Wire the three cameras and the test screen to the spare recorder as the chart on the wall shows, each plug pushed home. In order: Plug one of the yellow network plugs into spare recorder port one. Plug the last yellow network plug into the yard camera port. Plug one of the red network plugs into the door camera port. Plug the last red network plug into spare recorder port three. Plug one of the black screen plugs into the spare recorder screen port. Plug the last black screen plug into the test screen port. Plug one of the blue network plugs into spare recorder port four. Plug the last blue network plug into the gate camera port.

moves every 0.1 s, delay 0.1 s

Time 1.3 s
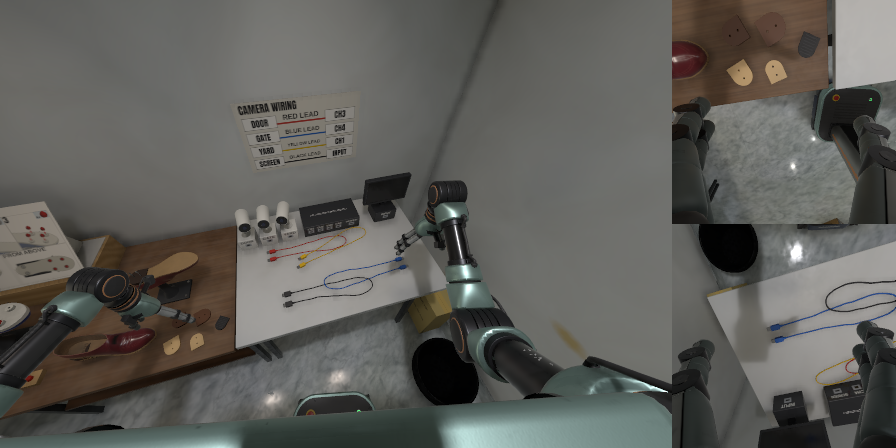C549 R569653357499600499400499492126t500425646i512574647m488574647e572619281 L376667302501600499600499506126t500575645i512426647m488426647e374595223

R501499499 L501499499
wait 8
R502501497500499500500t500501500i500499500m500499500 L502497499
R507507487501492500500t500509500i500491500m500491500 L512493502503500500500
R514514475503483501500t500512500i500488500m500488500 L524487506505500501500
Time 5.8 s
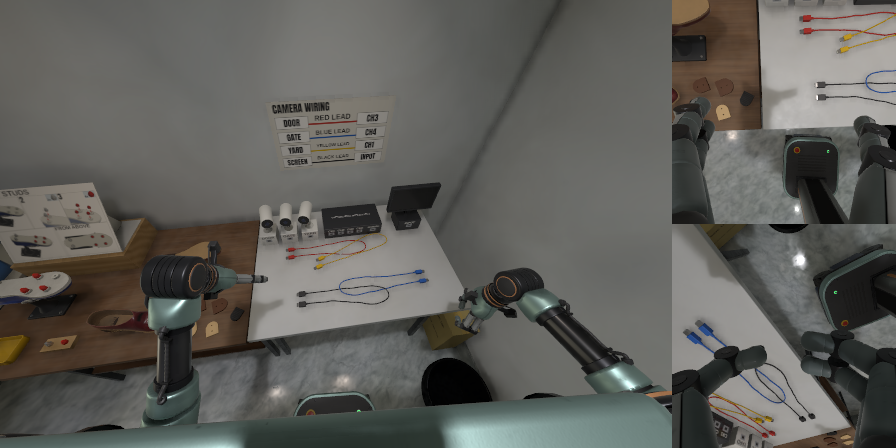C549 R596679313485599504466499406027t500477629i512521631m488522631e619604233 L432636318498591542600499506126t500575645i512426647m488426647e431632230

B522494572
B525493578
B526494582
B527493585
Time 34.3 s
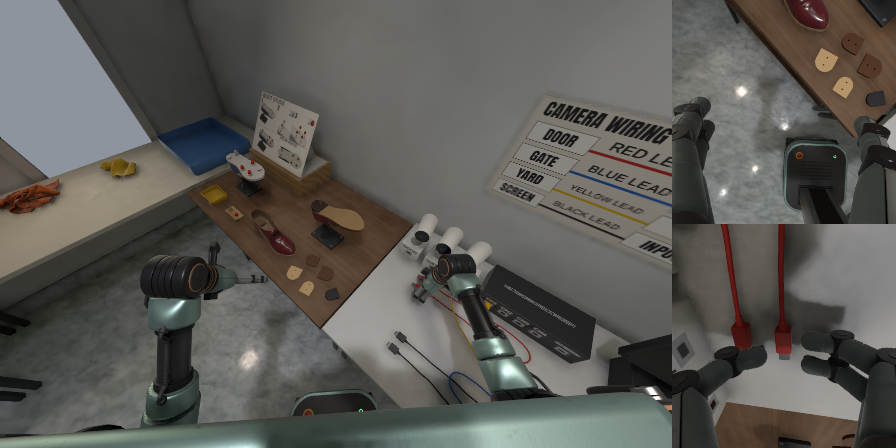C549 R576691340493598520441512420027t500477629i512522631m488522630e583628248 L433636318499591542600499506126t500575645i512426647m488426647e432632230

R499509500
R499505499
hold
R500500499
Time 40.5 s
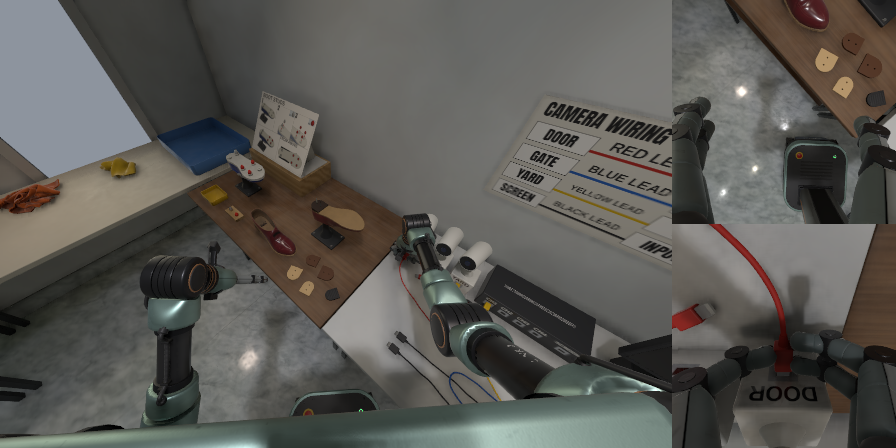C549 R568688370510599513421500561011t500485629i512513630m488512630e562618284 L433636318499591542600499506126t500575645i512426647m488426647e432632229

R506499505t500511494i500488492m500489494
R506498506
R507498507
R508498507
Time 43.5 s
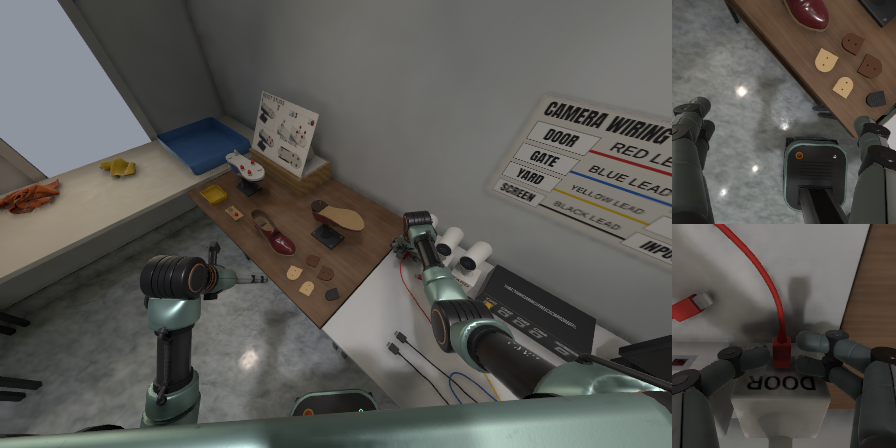C549 R567685371510599514421500561026t500477629i512520631m488520631e562618283 L433636318499591542600499506126t500575645i512426647m488426647e432632229

R490472479503498502500
R491472473505495503500
R495482479503496503500
hold
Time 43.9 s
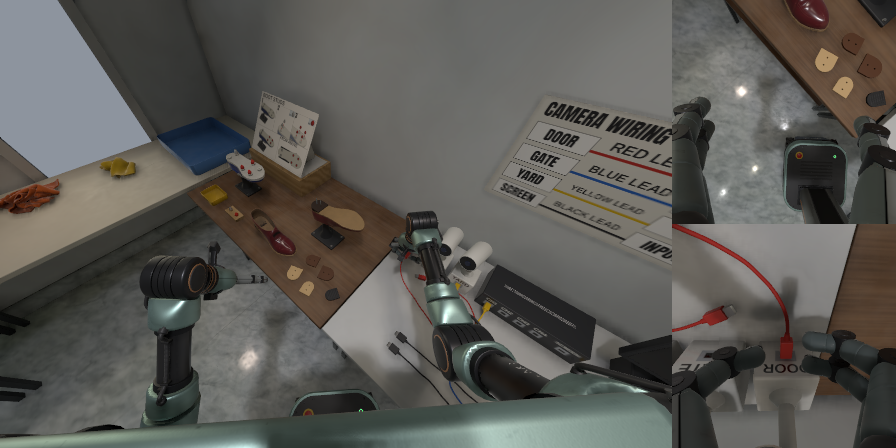C549 R564675363506598519418494557030t500476629i512522631m488522631e563625272 L433636318499591542600499506126t500575645i512426647m488426647e432632230

R500499500
R500499501500500500500
hold
R500499498
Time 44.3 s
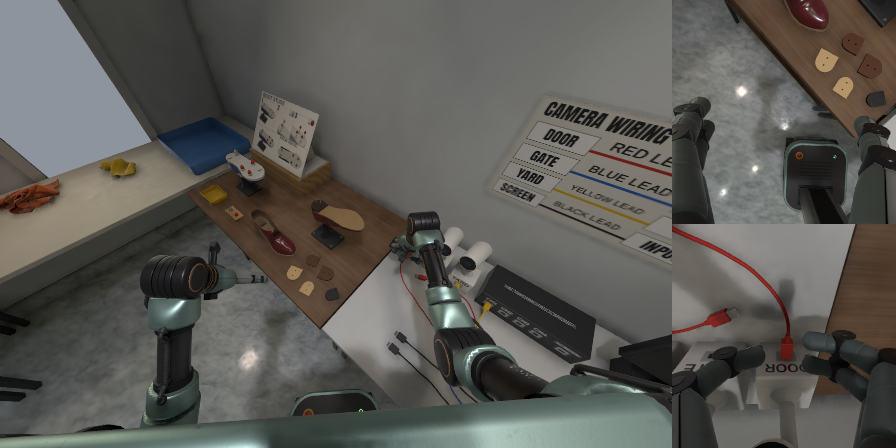C549 R564675362506598519418494557030t500476629i512522631m488522631e563625272 L433636318499591542600499506126t500575645i512426647m488426647e432632229

hold
hold
R507500496503497503500t500492501i500508500m500508500
R514501493506494506500t500488505i500516509m500516509
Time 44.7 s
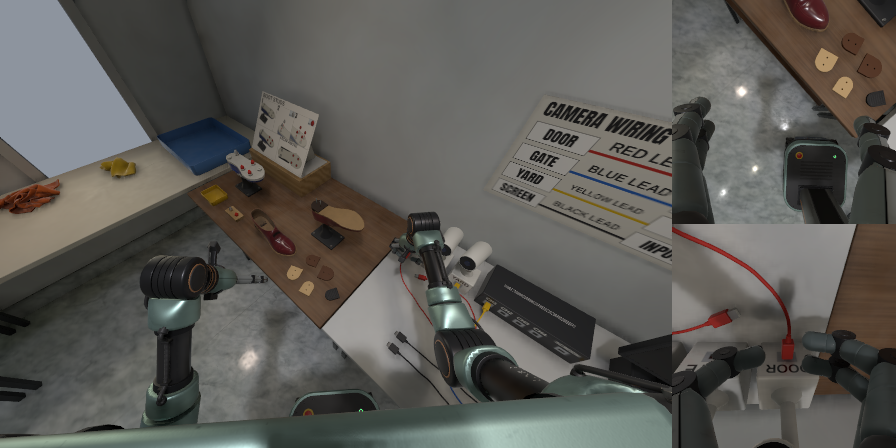C549 R565675362504598520417492556032t500474630i512524631m488524631e565625271 L433636318499591542600499506126t500575645i512426647m488426647e432632229

R523503489510491509500t500486510i500514510m500514510
R526503487512489512500t500488510i500509508
R525502486511489512500t500493507i500505505m500505504
R520500489508491510500
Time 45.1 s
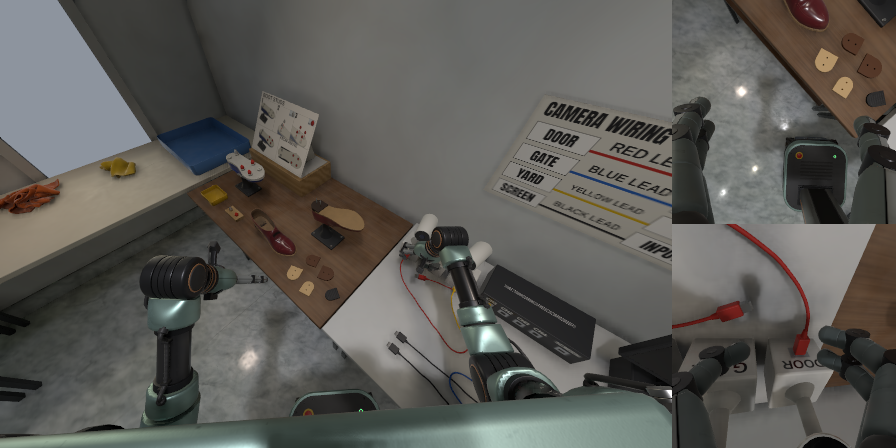C549 R573676358486593533413473541063t500459640i512539641m488539641e583626259 L433636318499591542600499506126t500575645i512426647m488426647e431632230

R513500492506493508500
R507500495504496505500m500501501
R503500497502498503500
hold
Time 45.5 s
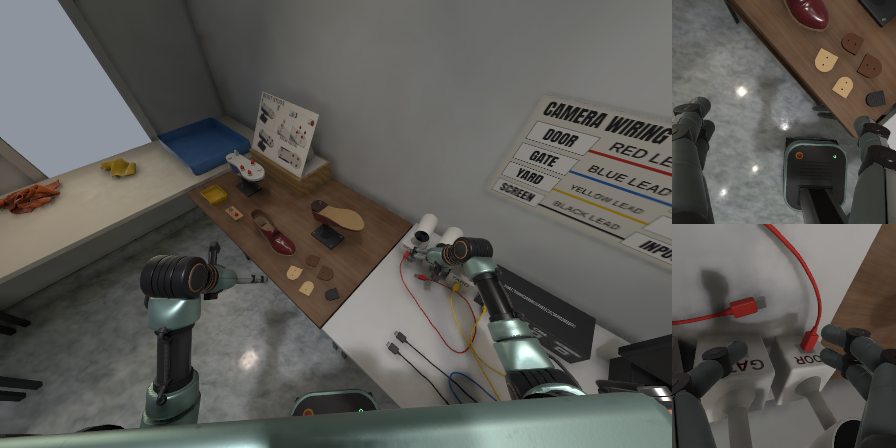C549 R577676356476590537413463534066t500458642i512541643m488541643e592624254 L433636318499591542600499506126t500575645i512426647m488426647e431632229

hold
R500499499
R499500500
R497506503
R494513506
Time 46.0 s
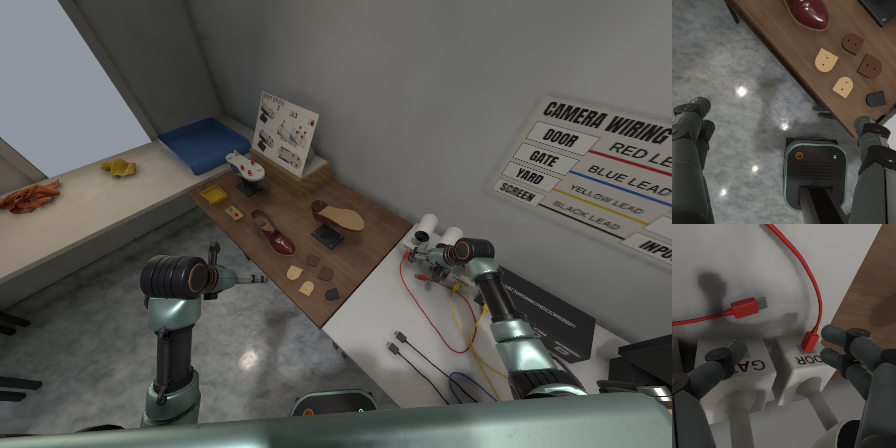C549 R577677357476590537413463533066t500458642i512541643m488541643e591624255 L433636318499591542600499506126t500575645i512426647m488426647e431632230

R493519508
R494520508500500499500
R497518505
R499515501
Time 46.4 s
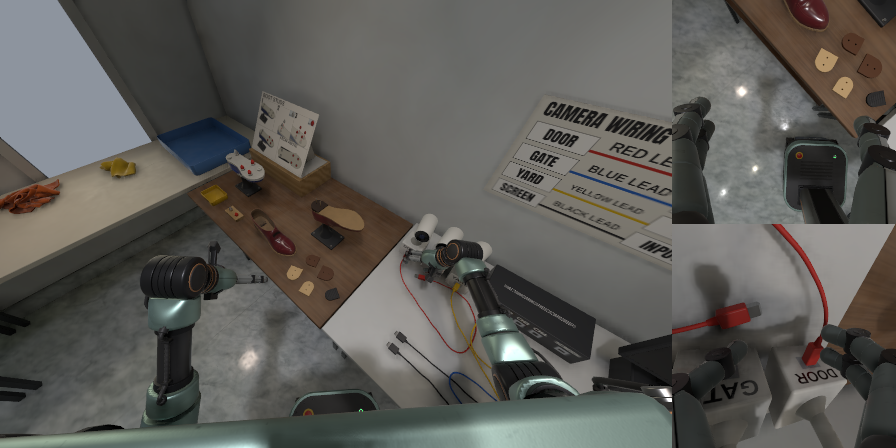C549 R575686360476590537413463533066t500458642i512541643m488541643e586625258 L433636318499591542600499506126t500575645i512426647m488426647e432632229

R500510499
R500506499
R498502497
R496500494
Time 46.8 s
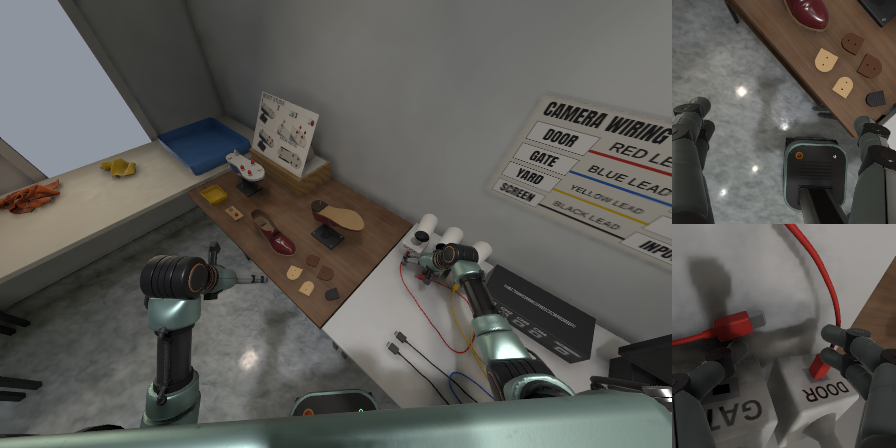C549 R575689360477590537413464533065t500458642i512541643m488541643e585625259 L433636318499591542600499506126t500575645i512426647m488426647e432632229

R494500489
R492500485
R491499483
R491499483t500499500
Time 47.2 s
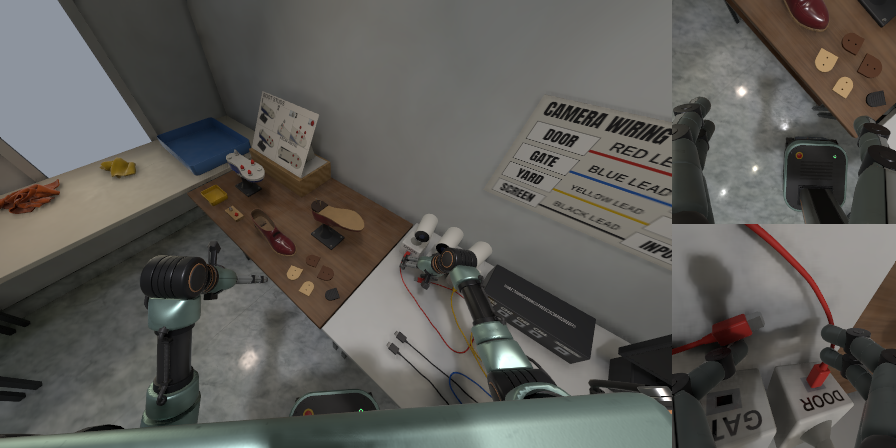C549 R572689355477590537413464533065t500459641i512541643m488541643e584627253 L433636318499591542600499506126t500575645i512426647m488426647e432632229

R492499483
R492499484
R493499486
R494499491
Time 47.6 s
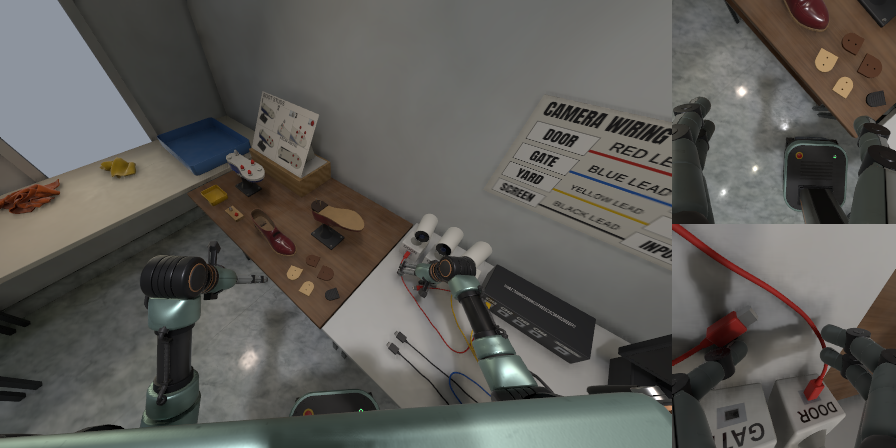C549 R569689349477590537413464533066t500458641i512541643m488541643e584628247 L433636318499591542600499506126t500575645i512426647m488426647e432632230

R497500494
hold
hold
hold
R499490499
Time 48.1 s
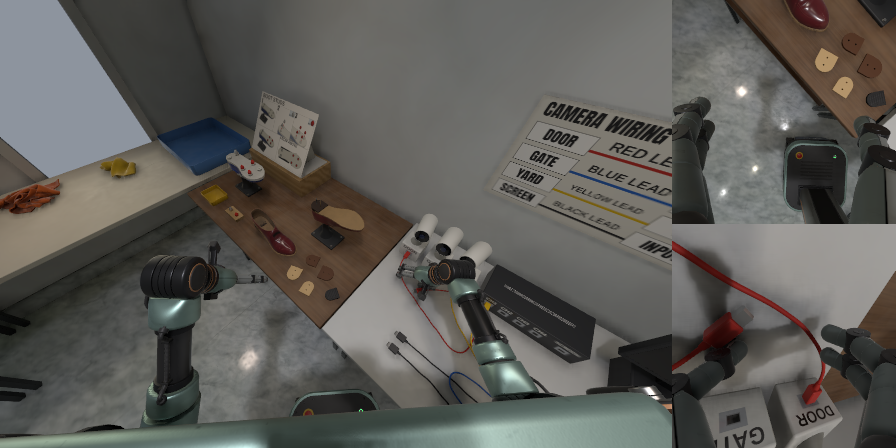C549 R568689347477590537413464533065t500458641i512541643m488541643e584628246 L433636318499591542600499506126t500575645i512426647m488426647e432632230

R499480498
R500473499
R501474499
R500478500
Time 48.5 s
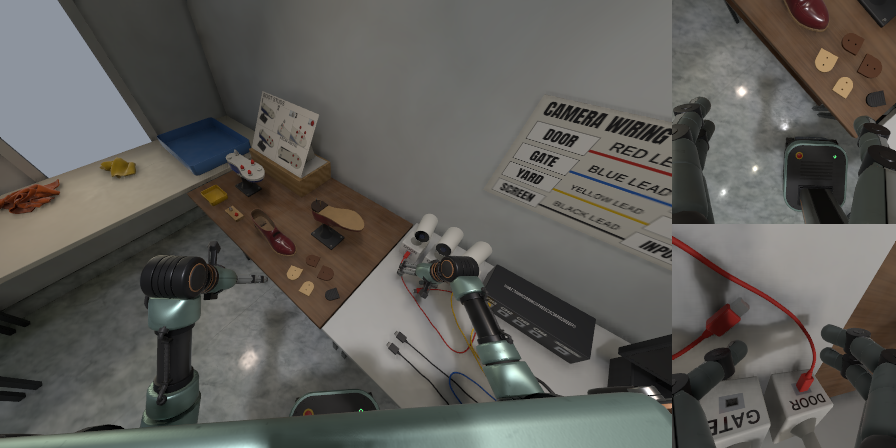C549 R568681347477590537413464534066t500458641i512541643m488541643e587627246 L433636318499591542600499506126t500575645i512426647m488426647e432632230

R500485499
hold
R500497499
hold
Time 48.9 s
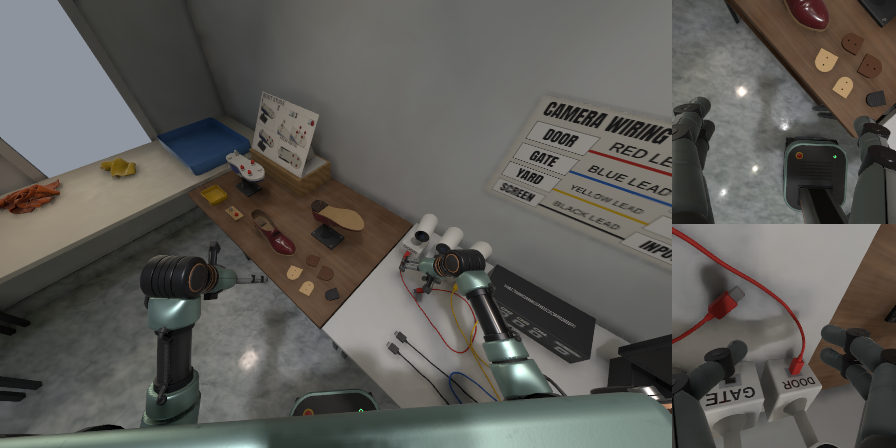C549 R568676347477590537413464533066t500458641i512541643m488541643e588627246 L433636318499591542600499506126t500575645i512426647m488426647e432632230

hold
B500503496
B499510483
B499521465
B499531448
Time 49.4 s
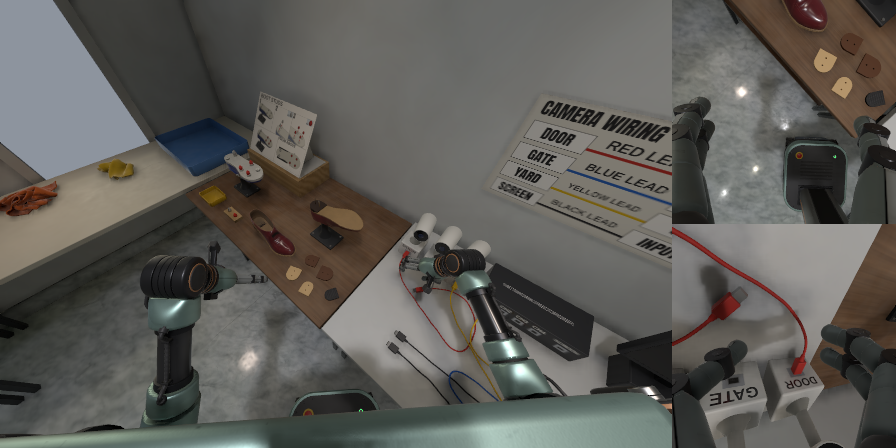C549 R568677347476590537413463533066t500458641i512541643m488541643e586627244 L432636318498591542600499506126t500575645i512426647m488426647e429632230

B500537439
B500539435
B500537439
B499532446
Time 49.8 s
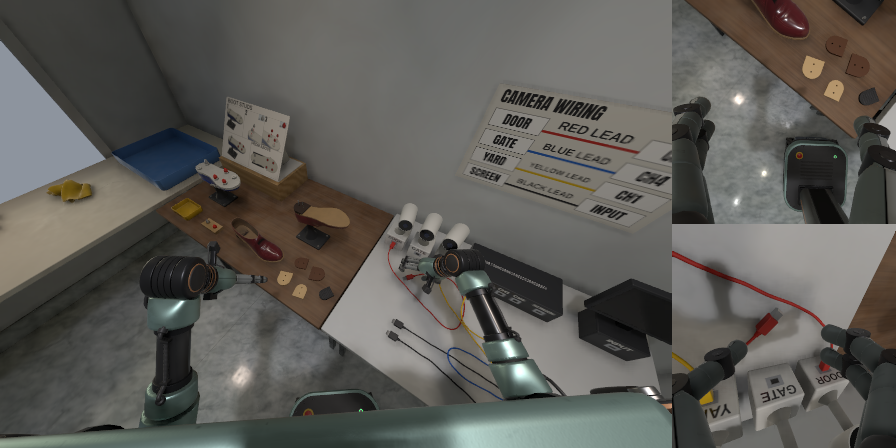C549 R568676347477590537413464533066t500458641i512541643m488541643e588627244 L433636318499591542600499506126t500575645i512426647m488426647e431632232

B499523461
B500511480
hold
hold
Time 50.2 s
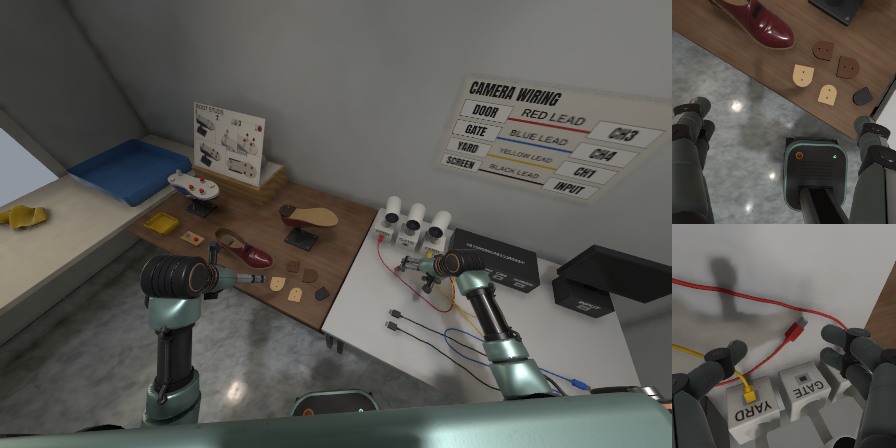C549 R569676347477590537413464533066t500458641i512541643m488541643e590627246 L433636318499591542600499506126t500575645i512426647m488426647e433632230

R502500500
hold
hold
hold
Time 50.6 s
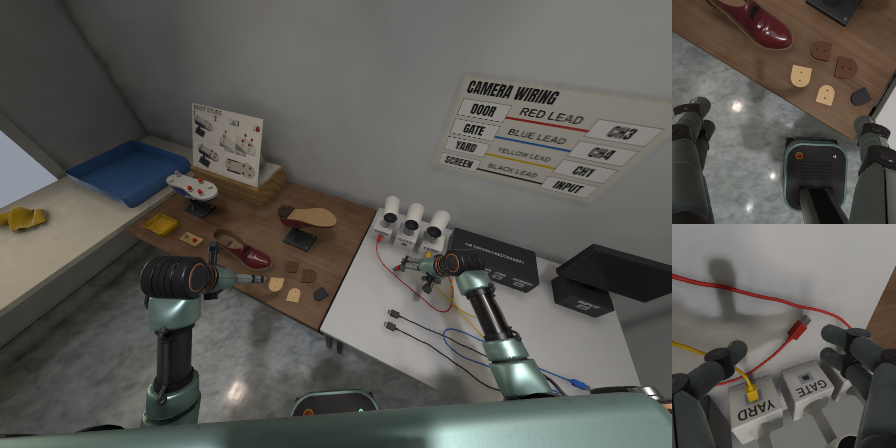C549 R568676347477590537413463533066t500458641i512541643m488541643e588627246 L433636318498591542600499506126t500575645i512426647m488426647e431632229

hold
hold
R499499497500508500500t500501499i500498497m500498497
R498499495499518499500t500507494i500490488m500489488
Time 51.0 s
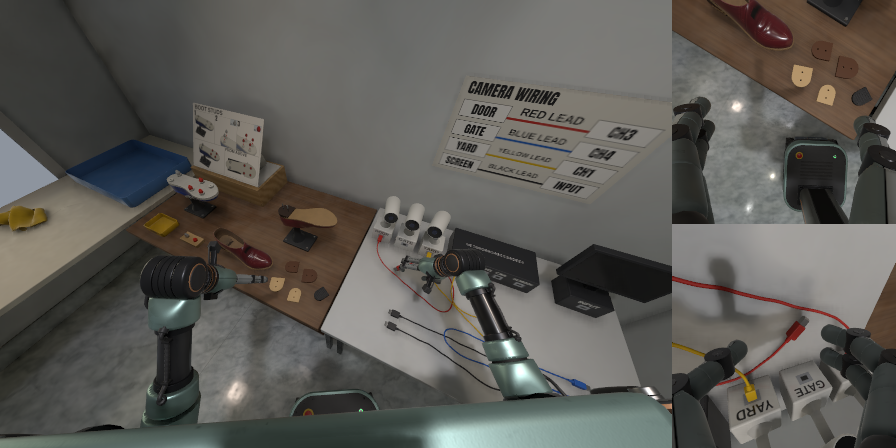C549 R568676347477590537413464534066t500458641i512541643m488541643e587627245 L433636318499591542600499506126t500575645i512426647m488426647e431632230

R497500493498527498500t500512488i500489488m500488488
R497499493498532498500i500490492m500490492
R497500493498535498500t500506493i500491497m500491497
R497501494498536498500t500503498i500494499m500494499
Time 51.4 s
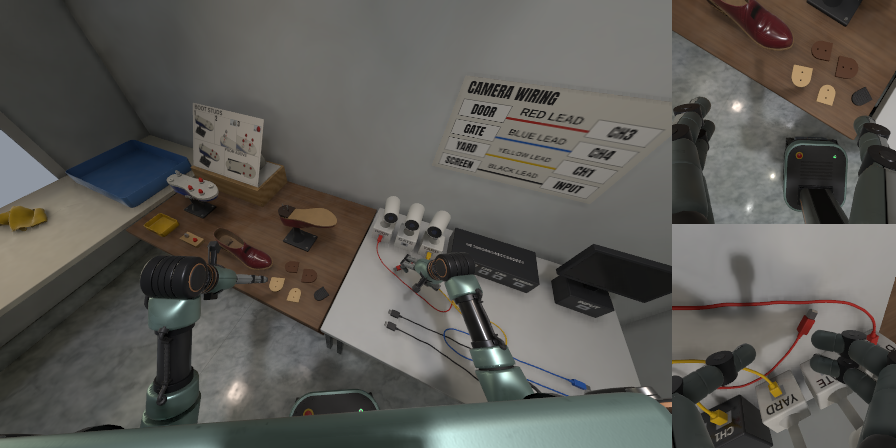C549 R568676345494591541433466566041t500470630i512528631m488528631e576631242 L433636318499591542600499506126t500575645i512426647m488426647e432632230

R498501494497536499500t500503500i500495500m500495500
R498501494497536499500t500505501i500497500m500497500
R498500494497535499500t500505500i500500499m500500499
R498500495497536500500t500507498i500498498m500498498
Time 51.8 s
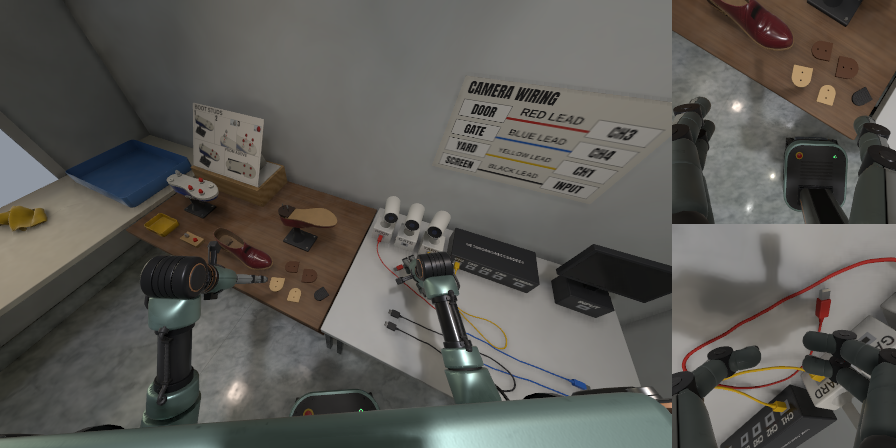C549 R567677342515593534473470592031t500474630i512522631m488522631e562632245 L433636318499591542600499506126t500575645i512426647m488426647e432632230

R499501495497536501500t500499500i500499500m500499500
R499501495497536501500t500501499i500497500m500497500
R499501495498535501500t500500501i500500501m500500501
R499501496498535501500t500503500i500499500m500499500
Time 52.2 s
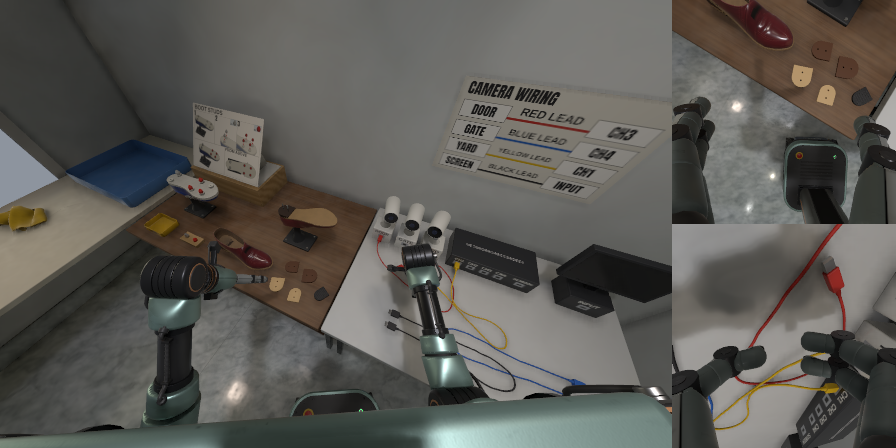C549 R567678340528594519522475594027t500477629i512521630m488521630e555631252 L433636318499591542600499506126t500575645i512426647m488426647e432632230

R499501496498535502500t500500501i500501501m500501501
R500500497498535502500
R500501497498536503500
R500501498498536503500
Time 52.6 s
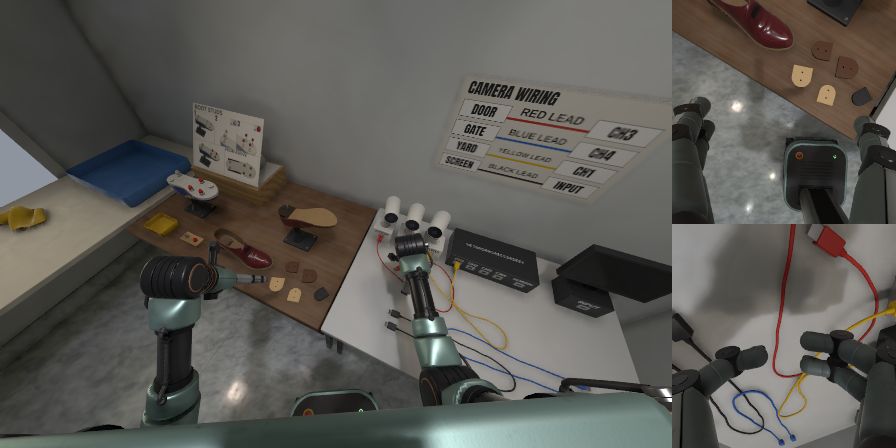C549 R567679338531595501566478572027t500477630i512521631m488521631e555629261 L433636318499591542600499506126t500575645i512426647m488426647e432632229

R500501499499535503500
R500501500499535504500
R500501500500535504500
R500501502500535504500
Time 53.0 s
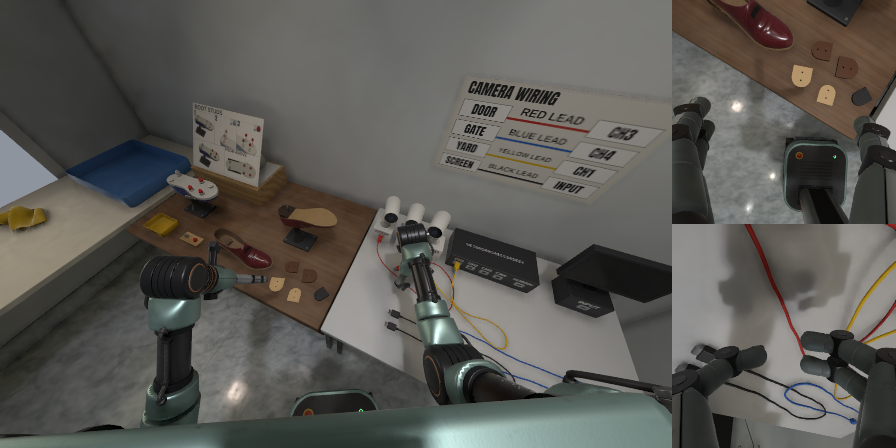C549 R566680337522596485594483531027t500477630i512521631m488521631e559627268 L433636318499591542600499506126t500575645i512426647m488426647e432632229

R500501503501536504500
R500501505502535505500
R499502507502536505500
R499502511503535505500
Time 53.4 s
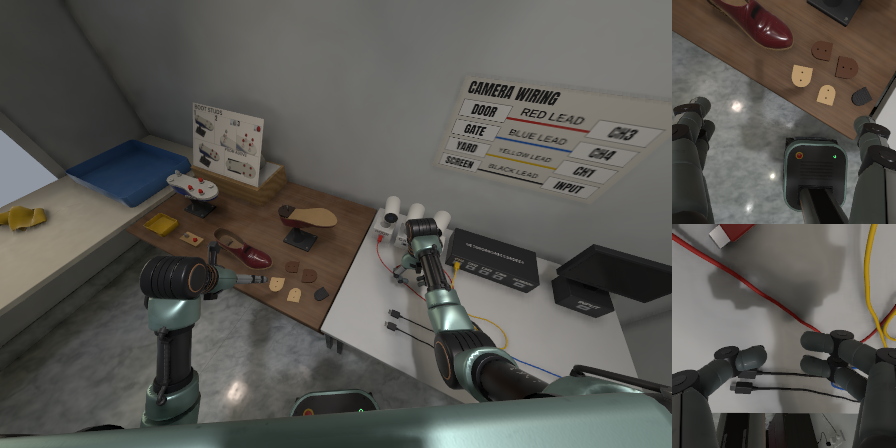C549 R565681339507597479598489481027t500477630i512521631m488521631e566624273 L433636318499591542600499506126t500575645i512426647m488426647e432632229

R498502516504535505500
R498502520505535505500
R498502525507535504500
R497504527507534504500
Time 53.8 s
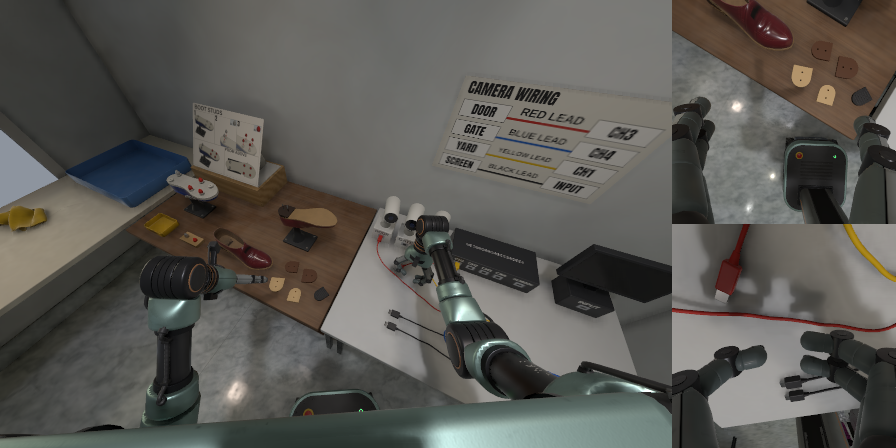C549 R564682347491598485577497436027t500477630i512521631m488521631e571622276 L433636318499591542600499506126t500575645i512426647m488426647e432632229

R497503525507530503500
R497502521506525502500
R498501514505518501500
R498501509503511500500
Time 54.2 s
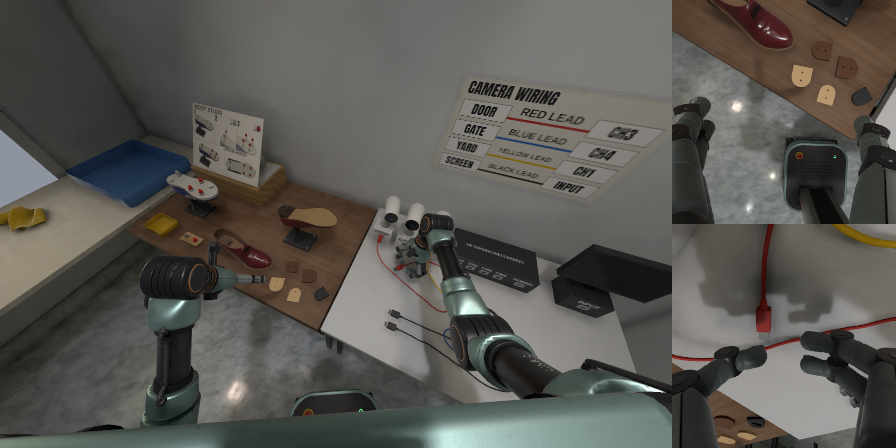C549 R562683358484599499545506411027t500477630i512521631m488521631e571621278 L433636318499591542600499506126t500575645i512426647m488426647e432632229

R499500503502505500500
R499499501
hold
hold
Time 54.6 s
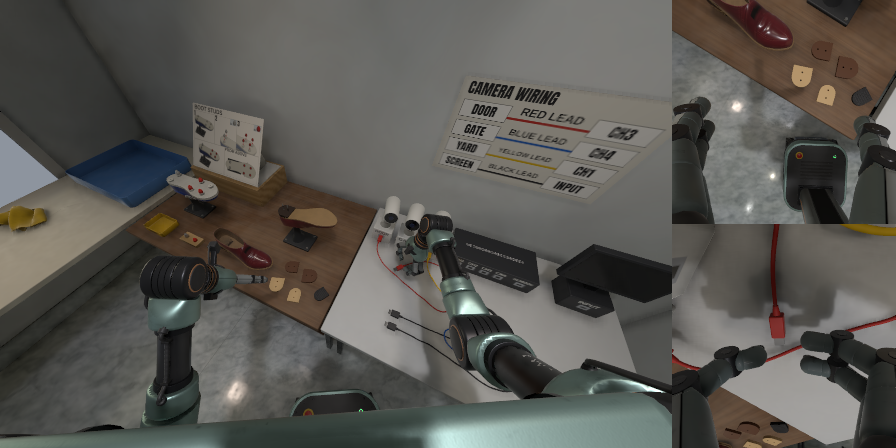C549 R562684359483599502539508408027t500477630i512521631m488521631e571621278 L433636318499591542600499506126t500575645i512426647m488426647e432632229

R501506502
R501513506500499500500
R501517507500498500500
R501517505500498500500
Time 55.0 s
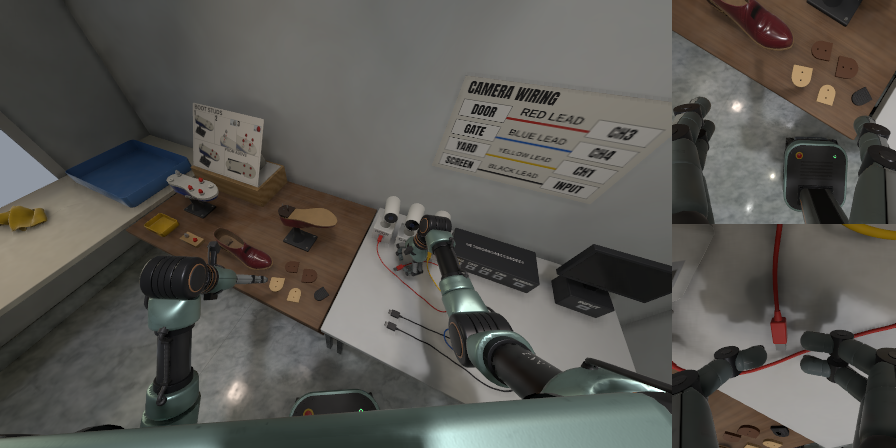C549 R562687361483599502540508409027t500477630i512521631m488521631e570619281 L433636318499591542600499506126t500575645i512426647m488426647e432632229

R501516502
R501513500
R500509499
R500506499
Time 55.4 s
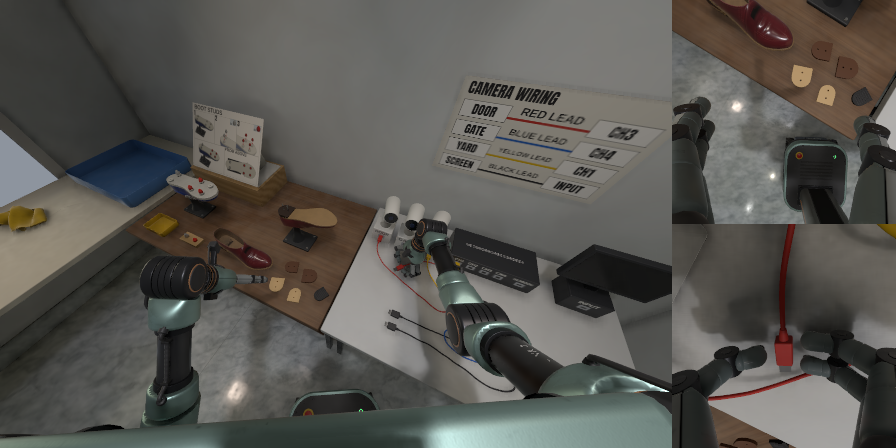C549 R563694362483599501541508409027t500477630i512521631m488521631e570617284 L433636318499591542600499506126t500575645i512426647m488426647e432632229

R500503499
hold
hold
R500501499t500505500i500496500m500496500
Ri500495500m500495500
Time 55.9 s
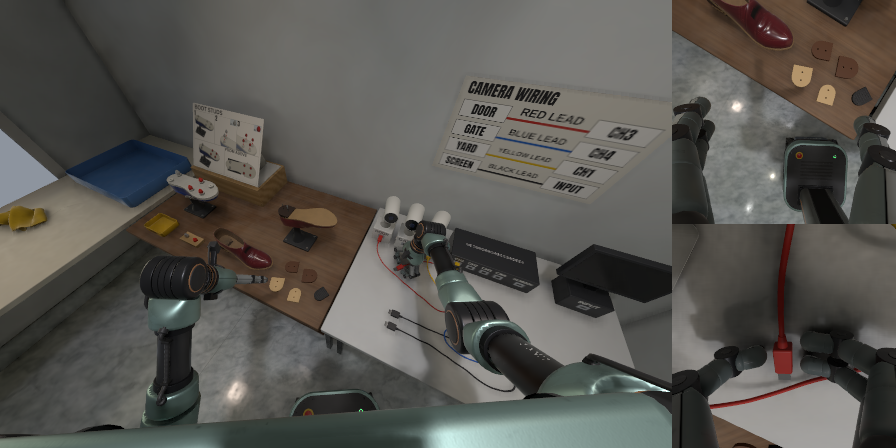C549 R563695363483599501541508409027t500477630i512521630m488521631e569617284 L433636318499591542600499506126t500575645i512426647m488426647e432632229

Rt500505500m500495500
Rt500503500i500496501m500495500
Rt500503500i500496501m500495500
R499500499t500503500i500496501m500495500
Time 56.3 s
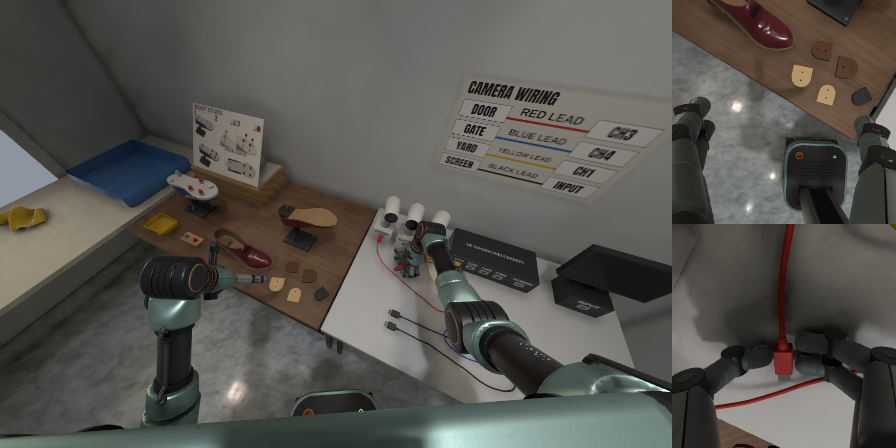C549 R563696363483599501541508409016t500483630i512516630m488515631e569617284 L433636318499591542600499506126t500575645i512426647m488426647e432632229

Rt500499500i500496501m500499500
Ri500496501
Ri500496500
Ri500496500
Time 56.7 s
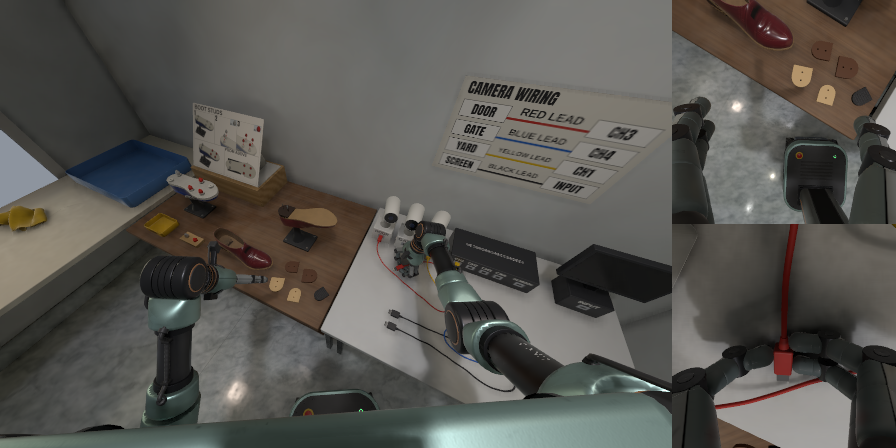C549 R563695363483599501541508409013t500482630i512511630m488514631e569617284 L433636318499591542600499506126t500575645i512426647m488426647e432632229

Ri500496501
Ri500496501
R500498499t500505498i500499499m500497498
R500490499t500510495i500496497m500493496
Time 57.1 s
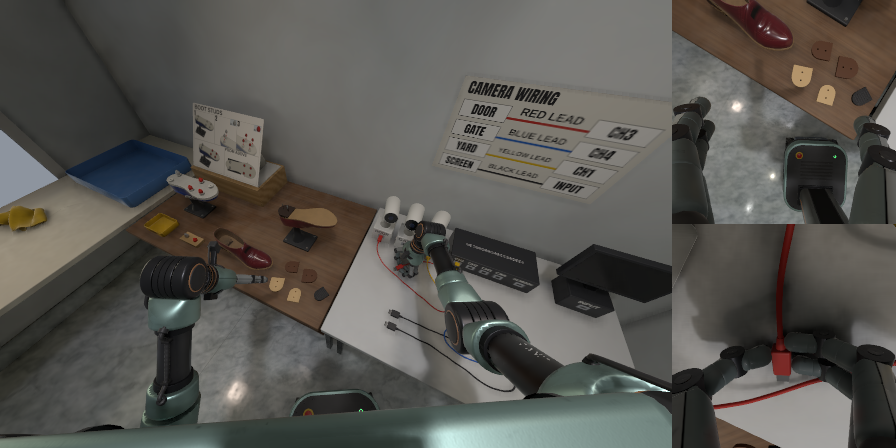C549 R563695363483599502541508409012t500481630i512508631m488514631e569617284 L433636318499591542600499506126t500575645i512426647m488426647e432632229

R503480497500497500500t500514492i500492494m500490494
R516472484500487500500t500511494i500493495m500492496
R530472469501476500500t500510495i500493496
R539478459501468500500t500511494i500492496m500491496
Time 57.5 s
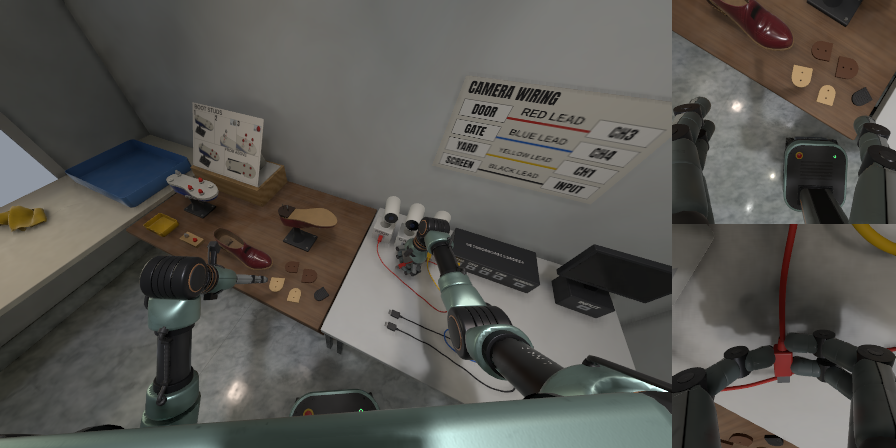C549 R567687358484599500551508414008t500485629i512508630m488512630e576620277 L433636317499591542600499506126t500575645i512426647m488426647e432632229

R541484457500465500500t500512493i500491495m500489495
R541488459499464500500t500514492i500489494m500488494
R540490462500464500500
R534493471500465500500
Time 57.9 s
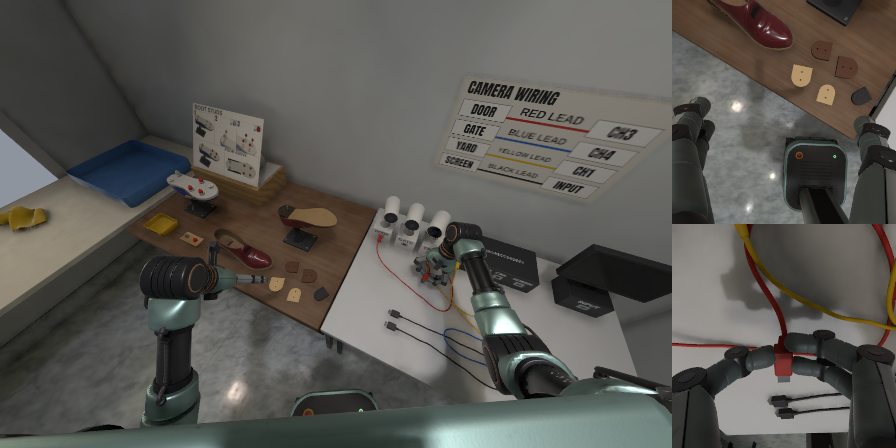C549 R583681342486599493585509449008t500485629i512508630m488512630e590621265 L433636318499591542600499506126t500575645i512426647m488426647e431632230

R529496479500465500500
R523497486499465500500
R520498490499465500500
R518498493500466500500
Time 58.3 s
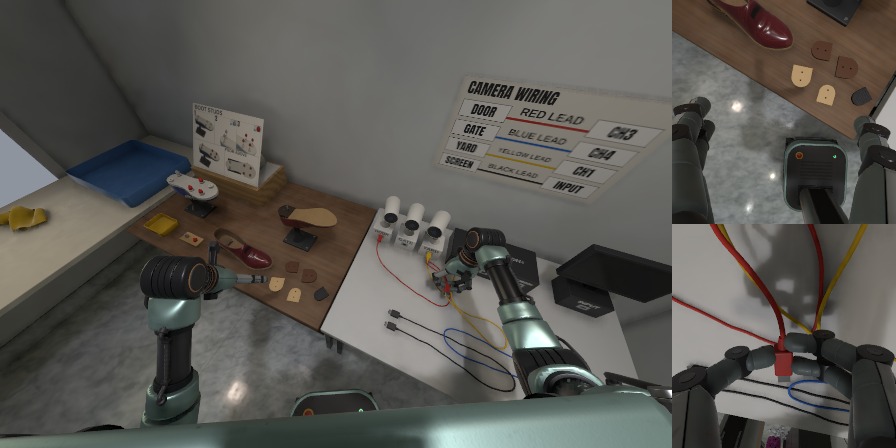C549 R595680334491599487600509497008t500485629i512508630m488512630e596619263 L433636318499591542600499506126t500575645i512426647m488426647e431632230

R518499495500466500500
R517499496500465500500
R516499497500465500500
R514500497501465500500
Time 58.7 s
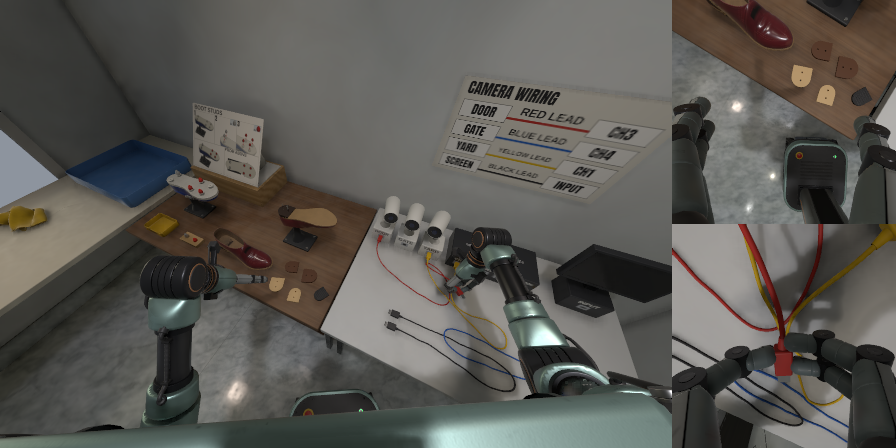C549 R603680332498599484589509544008t500485629i512508630m488512630e598618263 L433636318499591542600499506126t500575645i512426647m488426647e431632229

R513501498501465500500
R513501499500465499500
R513501501500465499500
R512501502500465500500
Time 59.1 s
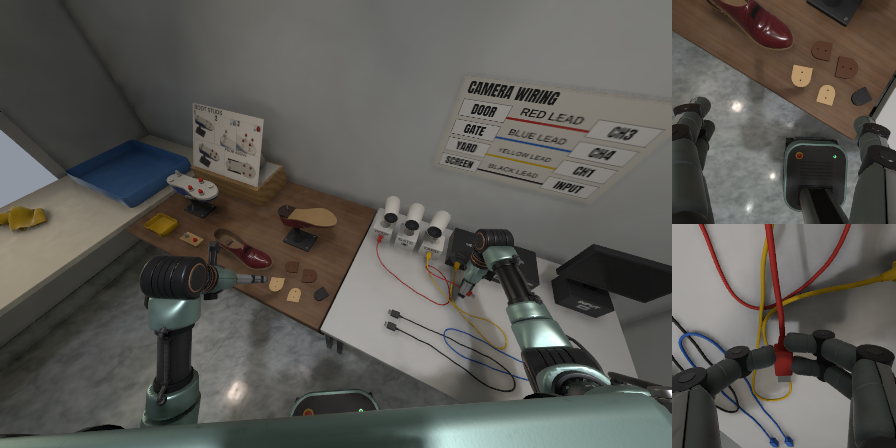C549 R609681332506599485557509582008t500485629i512508630m488512630e599618263 L433636318499591542600499506126t500575645i512426647m488426647e431632229

R513501501500466500500
R513502501500465500500
R513502501500465500500
R512502502500465500500
